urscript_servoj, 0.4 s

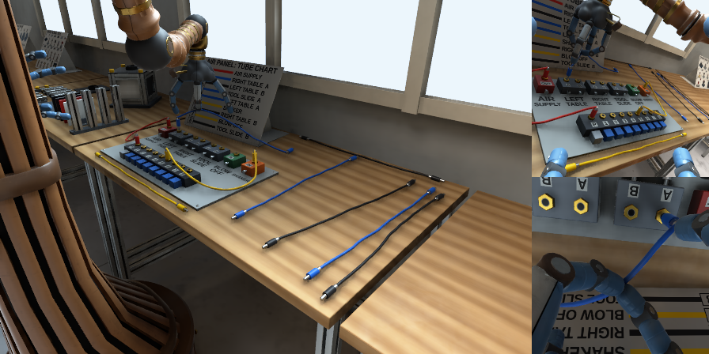R joints -30 19 -10 79 6 -98 -12, 543 134 123, -4 3 -100, 60 80 0, 0, tips 0 -9 165, 80 0 179, 0 8 166, -116 0 177. L joints 13 -56 33 98 126 -90 34, 123 298 244, 84 -55 2, -19 -26 95, 195, tips 0 110 179, 110 0 179, 0 -109 179, -109 0 179. Torso joints 622. Camera -220 -1006 505, 63 64 -44, 72 -70 0
servoj([-0.5317, 0.3330, -0.1713, 1.3781, 0.1048, -1.7181, -0.2151]) # right
rq_move(255) # right
set_thumb([0.000, -0.009, 0.165]) # right
set_index([0.080, 0.000, 0.179]) # right
set_middle([0.000, 0.008, 0.166]) # right
set_ring([-0.116, 0.000, 0.177]) # right
servoj([0.2279, -0.9731, 0.5751, 1.7085, 2.1964, -1.5666, 0.5849]) # left
rq_move(0) # left
set_thumb([0.000, 0.110, 0.179]) # left
set_index([0.110, 0.000, 0.179]) # left
set_middle([0.000, -0.109, 0.179]) # left
set_ring([-0.109, 0.000, 0.179]) # left
set_torso([0.622])

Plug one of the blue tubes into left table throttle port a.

set_thumb([0.000, 0.003, 0.156]) # right
set_middle([0.000, -0.009, 0.151]) # right
set_middle([0.000, -0.110, 0.179]) # left
set_ring([-0.110, 0.000, 0.179]) # left
